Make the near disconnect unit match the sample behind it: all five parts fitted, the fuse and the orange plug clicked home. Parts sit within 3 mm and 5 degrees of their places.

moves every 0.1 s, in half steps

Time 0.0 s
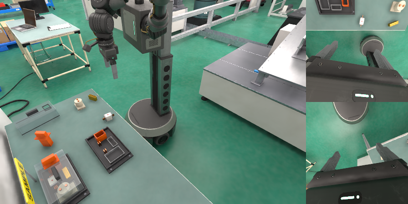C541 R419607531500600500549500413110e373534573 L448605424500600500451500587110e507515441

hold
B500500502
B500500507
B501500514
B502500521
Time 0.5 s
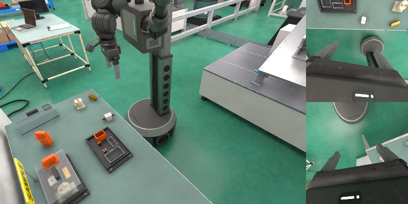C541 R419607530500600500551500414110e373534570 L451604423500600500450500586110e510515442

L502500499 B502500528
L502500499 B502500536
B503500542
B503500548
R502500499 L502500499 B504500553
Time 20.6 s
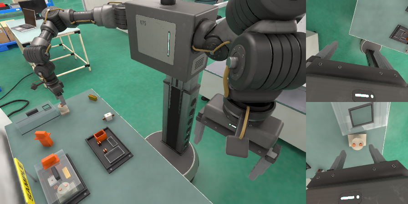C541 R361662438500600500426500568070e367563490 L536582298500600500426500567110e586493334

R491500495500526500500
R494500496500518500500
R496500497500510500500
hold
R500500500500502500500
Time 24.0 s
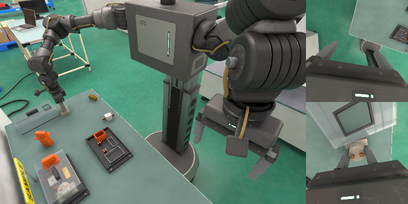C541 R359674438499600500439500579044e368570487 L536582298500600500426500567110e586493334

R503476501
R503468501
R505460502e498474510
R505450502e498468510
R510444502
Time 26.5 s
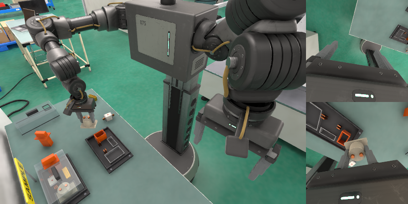C541 R417653390499600500400499500044e384559430 L536582298500600500426500567110e586493334

R568500442499464498500
R565498441498464501500
R565500441498464501500
R564502439500464500500
R565506441500464500500
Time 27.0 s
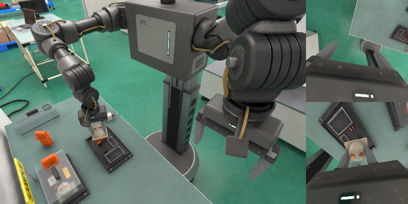C541 R436654373500600499406500465044e398560413 L536582298500600500426500567110e586493334

R563506446500464500500
R560510450498464501500
R555514452498466501500
R543524464500472500500
R527534477500478500500
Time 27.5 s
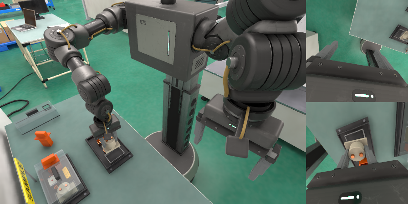C541 R450658360500600500421500439044e415562401 L536582298500600500426500567110e586493334

R513538490499484498500
R505536497
R500530500498496501500
R500524500
R500514500500500500500
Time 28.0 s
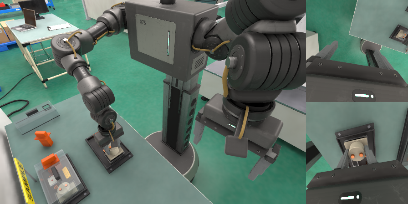C541 R452667359500600499426499433044e418568400 L536582298500600500426500567110e586493334

R500508500
hold
hold
hold
hold
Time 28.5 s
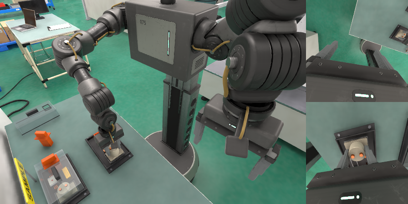C541 R452668359500600499426500433044e418569400 L536582298500600500426500567110e586493334

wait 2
R498500501
R496500502
R496500502500498500500
R497500504
R497502504
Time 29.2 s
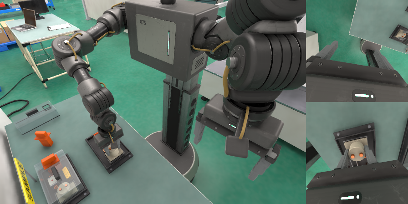C541 R451669359500600499426500433044e418570400 L536582298500600500426500567110e586493334

R499504503
R500504500
R500504500
R500504500
R500506500
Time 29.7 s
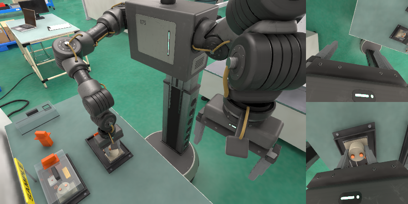C541 R451670359500600500426500432044e418571400 L536582298500600500426500567110e586493334

R500506500
R498506501
R498504501
R498504501
R500504500
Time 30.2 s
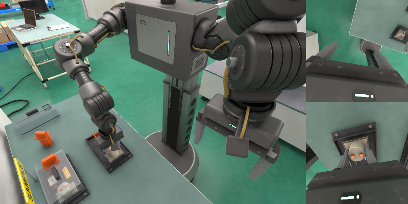C541 R451672359500600500426500433044e419572400 L536582298500600500426500567110e586493334

R499504498
R499502498
R500498500
hold
hold
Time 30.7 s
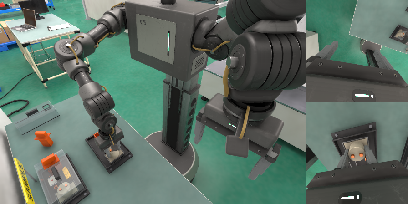C541 R451673359500600499426500433044e419572400 L536582298500600500426500567110e586493334

hold
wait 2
R498500501500500500514
R498500501500500500512
hold
hold
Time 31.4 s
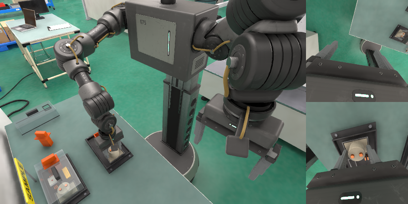C541 R451673359500600499426500433056e419572400 L536582298500600500426500567110e586493334

R500500500
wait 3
R500496500
R500490500
R500482500
R500472500
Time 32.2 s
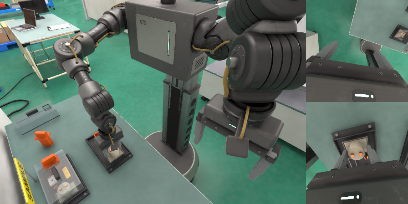C541 R451671359500600499426500433056e418571400 L536582298500600500426500567110e586493334

R501462502
R499454503
R493446510
R486448522
R471466542
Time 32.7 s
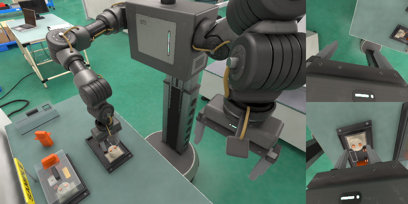C541 R450659361500600499426500433056e414563402 L536582298500600500426500567110e586493334

R459490563
R448500573500498500500
R445502576500496500500
R445502576502494499500
R445506576502492499500
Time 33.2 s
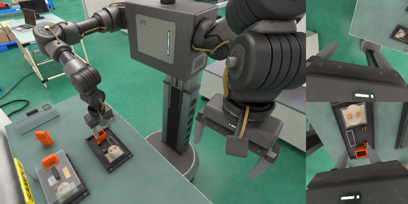C541 R437658379500600499428500431056e397561414 L536582298500600500426500567110e586493334

R446504578501490502500
R447502580501490502500
R448500582502490499500
R449502584502490499500e446490574
R451502585500490500500
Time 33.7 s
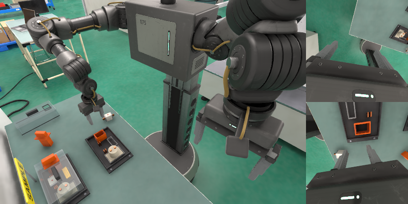C541 R424659399500600499434500425056e383560432 L536582298500600500426500567110e586493334

R453502584500490500500
R454502586502490499500
R457504582502488499500
R457504587500488500500
R460502589500490500500
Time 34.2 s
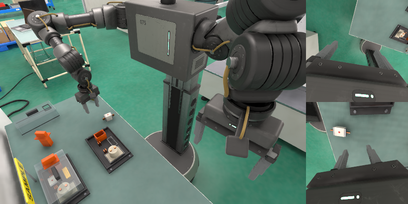C541 R413659418500600499441500419056e372560454 L536582298500600500426500567110e586493334

R462498588500490500500e473490599
R464498588501490502500e481492597
R466500589501490502500e486498603
R471504589502490499500e493508612
R470506587502490499500e498520623
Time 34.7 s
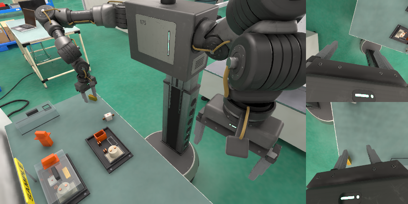C541 R404659441500600499449499414056e367559481 L536582298500600500426500567110e586493334

R469506585500490500500
R471504580500490500500
R474504572500492500500
R480514556501494502500
R486524542501496502500
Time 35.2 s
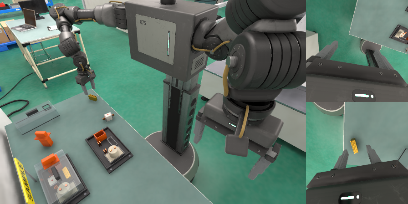C541 R397661462500600499456499410056e371563508 L536582298500600500426500567110e586493334

R491528524
R495528513
R500520504
R501514502
R502506499
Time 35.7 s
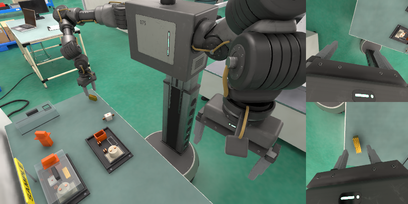C541 R396667465500600500457500410056e372566512 L536582298500600500426500567110e586493334

hold
hold
hold
R500506500500500500485
R499512498
R499522498
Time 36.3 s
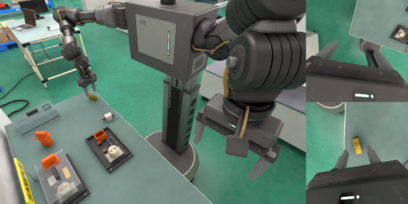C541 R396669465500600500457500410047e372566511 L536582298500600500426500567110e586493334

R499528498
R502530499
R499528498
R501522497499500498500
R501516497
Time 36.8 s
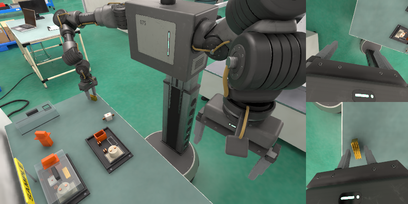C541 R396676465500600500457500410041e371570509 L536582298500600500426500567110e586493334

R500508500
hold
R500500500
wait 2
R500500500500500500460
hold
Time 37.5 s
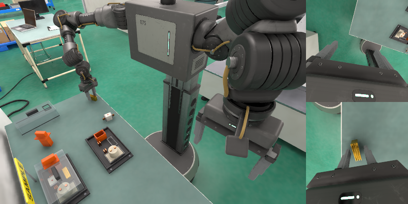C541 R396677464501600500457500410041e371571509 L536582298500600500426500567110e586493334

hold
hold
hold
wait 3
R500494500
R500488500
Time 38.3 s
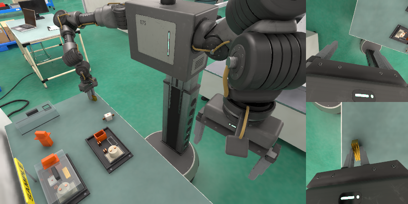C541 R396676465501600500457500410017e371571509 L536582298500600500426500567110e586493334

R500480500
R502472499e497478499
R503460496e497472499
R504450489e498474492
R511448473502504499500
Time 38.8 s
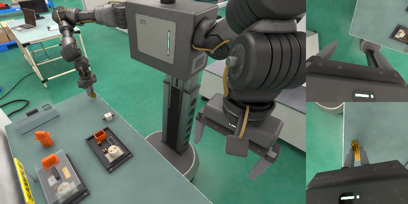C541 R396668464501600499457500410017e371566509 L536582298500600500426500567110e586492333

R518452454502506499500
R524470434502508499500
R526488419500510500500
R528494414500512500500
R529494411500512500500
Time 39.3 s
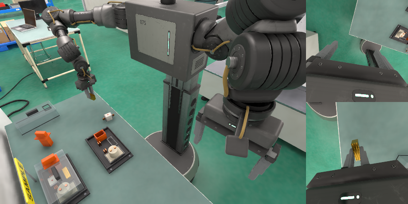C541 R402661447501600500450500413017e367563488 L536582298500600500426500567110e586493334

R530494413500510500500
R533496414500510500500e511494387
R535496413498512501500
R535496415498512501500
R541498417500512500500
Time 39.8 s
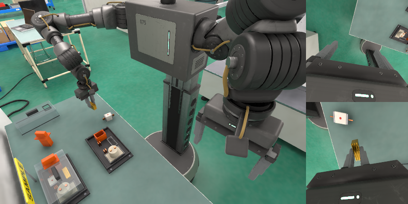C541 R410660425500600500442500419017e370563460 L536582298500600500426500567110e586493334

R545498417500512500500
R549498420500510500500
R548498423498510501500
R551500421500512500500e545500413
R554500422500512500500
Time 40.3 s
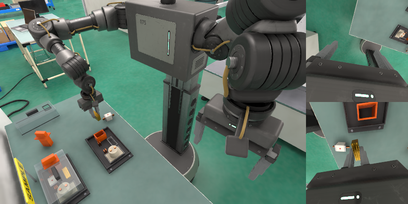C541 R421660406500600500434500424017e380564437 L536582298500600500426500567110e586492334

R558500425500512500500
R559500428498512501500
R560500430498510501500
R559500433498508501500
R557502438
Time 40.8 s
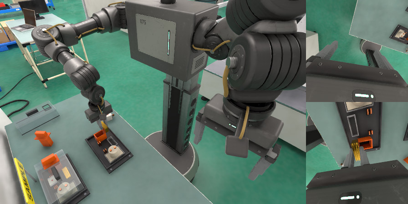C541 R437661386500600500427500432017e394566418 L536582298500600500426500567110e586492333

R551506443499502498500
R536522459
R519536475
R508540489
R504532498
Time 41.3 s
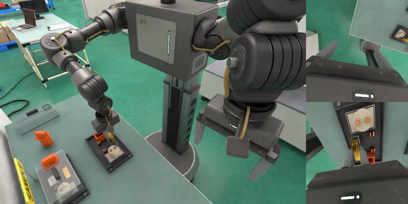C541 R445667376501600500426501433017e403571410 L536582298500600500426500567110e586492333

R499524503
R499514503
R500506500
hold
R500500500
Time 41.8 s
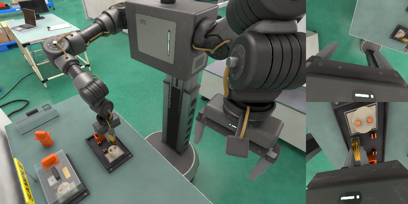C541 R445670377501600500426500433017e404574410 L536582298500600500426500567110e586492333

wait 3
R501500502
R501502502
R501504502
R501504502
R501506502
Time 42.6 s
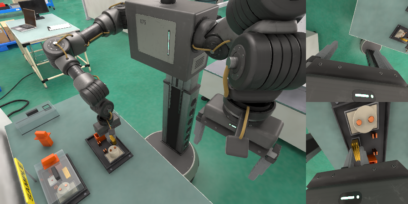C541 R446671377501600500426500433017e404574410 L536582298500600500426500567110e586492333

R500508500
R500508500
R500508500
R501508502
R501498502
